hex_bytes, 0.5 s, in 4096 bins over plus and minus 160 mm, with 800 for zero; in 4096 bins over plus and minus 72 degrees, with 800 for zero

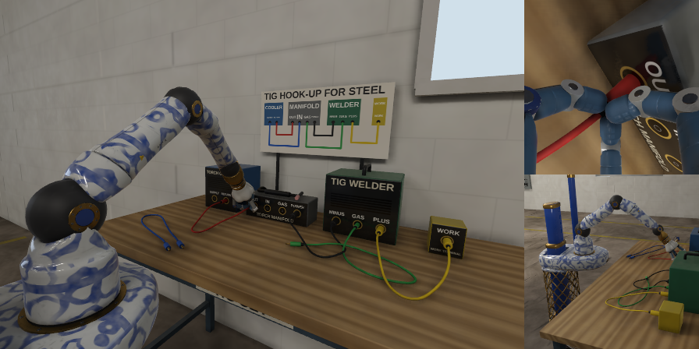R -42 305 1075, 29 76 58, 95 -32 -6, 4, tips 0 -13 132, 4 2 125, -12 6 131. Base. Camera 1216, 0 15 99, 100 -2 0

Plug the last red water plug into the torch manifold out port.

7DE7D7772800800800F2680075F8558138107FF7518638698057FF7FF
